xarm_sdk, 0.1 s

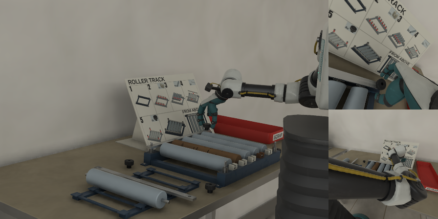R 435 -609 91, 0 0 -100, 76 -65 0, 48, tips 15 16 124, 24 78 125, 7 78 125, -10 40 66, -21 39 60. Base. Camera 189 1366 532, 21 -96 -19, -97 -22 5
arm.set_servo_cartesian([435.0, -608.8, 90.6, 180.0, -0.1, 49.7])
arm.set_gripper_position(421)
arm.move_thumb(15.2, 15.6, 124.4)
arm.move_index(23.8, 78.0, 125.5)
arm.move_middle(6.7, 78.2, 124.9)
arm.move_ring(-10.0, 40.2, 66.0)
arm.move_little(-21.0, 38.8, 59.8)
base.move(0.0, 0.0, 0.0)

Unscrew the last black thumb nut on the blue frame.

arm.set_servo_cartesian([435.4, -608.8, 90.3, 180.0, -0.2, 28.5])
arm.move_thumb(15.2, 15.7, 124.4)
arm.move_index(23.8, 77.8, 125.5)
arm.move_middle(6.7, 78.1, 124.9)
arm.move_ring(-10.0, 40.3, 65.6)
arm.move_little(-20.8, 38.7, 59.8)
base.move(-0.1, -0.1, 0.0)
